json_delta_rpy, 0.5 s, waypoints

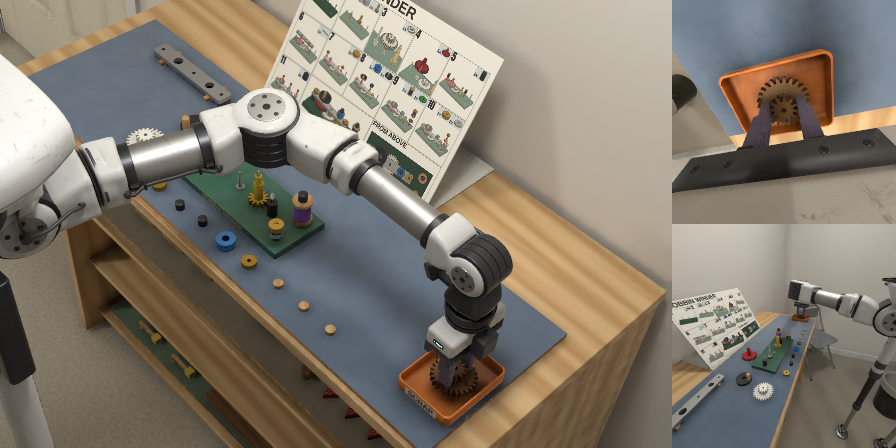R 601 -501 46, 0 0 -100, 100 -6 0, 33. Base. Camera -184 -929 1235, 53 45 -72, 69 -72 5

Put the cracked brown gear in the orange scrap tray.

{"arm": {"position": {"x": 1.1, "y": 1.7, "z": -13.0}, "rotation": {"roll": 0.0, "pitch": -0.2, "yaw": 0.0}, "grip": 0.43}}
